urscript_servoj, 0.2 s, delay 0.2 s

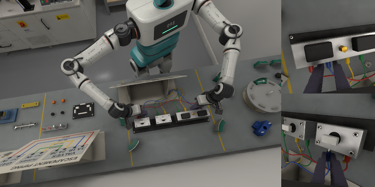R joints 81 86 -97 105 -65 59 -150, 406 -337 55, 14 51 -85, -33 -79 -52, 11. L joints 88 0 -100 50 -73 75 -156, 547 -50 54, -8 -23 -97, -37 -90 24, 23. Torso joints 388. Base. Camera 593 -418 894, -35 14 -93, 52 85 -6
servoj([1.4119, 1.4944, -1.6845, 1.8349, -1.1349, 1.0345, -2.6160]) # right
rq_move(232) # right
servoj([1.5378, 0.0010, -1.7426, 0.8683, -1.2656, 1.3005, -2.7152]) # left
rq_move(208) # left
set_torso([0.388])
set_base([0.000, 0.000, 0.0000])

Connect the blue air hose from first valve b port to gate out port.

servoj([1.4090, 1.4792, -1.6777, 1.8111, -1.1396, 1.0223, -2.6206]) # right
rq_move(254) # right
servoj([1.5372, -0.0003, -1.7428, 0.8657, -1.2657, 1.3007, -2.7163]) # left
set_base([0.000, 0.000, 0.0001])
